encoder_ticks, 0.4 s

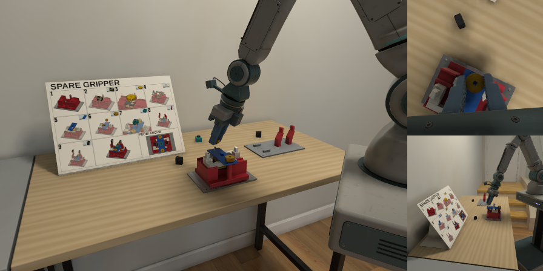R joints 5 27 0 129 3 2 -3, 527 -44 112, 37 -4 -93, -10 -100 0, 24. Torso joints 552. Base. Camera 172 670 415, 46 -82 -34, -87 -49 1
2107,2358,2044,3510,2086,2076,2012,24,552,0,0,2048

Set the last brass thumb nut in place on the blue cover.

2105,2378,2046,3511,2087,2055,2014,0,552,0,0,2048
